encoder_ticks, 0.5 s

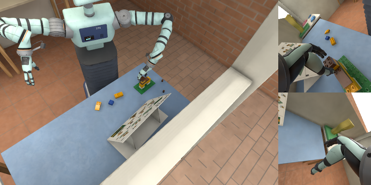R joints 148 106 -114 117 -123 98 -152, 449 -379 405, 0 0 -100, 94 -34 0, 81, tips 13 -10 103, 18 89 104, 3 89 105. L joints 69 88 -76 116 123 -42 -28, 441 249 128, 0 -2 -100, -39 92 -2, 48, tips 12 -9 105, 18 -69 105, 4 -69 105. Torso joints 219. Camera 1169 -124 1156, -50 24 -83, 36 93 6
3735,3249,747,3384,648,3161,314,81,13,-10,103,18,89,104,3,89,105,2829,3049,1184,3363,3446,1572,1730,48,12,-9,105,18,-69,105,4,-69,105,219

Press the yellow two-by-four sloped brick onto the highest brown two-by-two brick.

3734,3248,746,3383,649,3159,315,81,13,-10,103,18,89,104,3,89,105,2892,3026,1209,3374,3471,1491,1789,48,13,-8,105,18,-69,105,4,-69,105,219
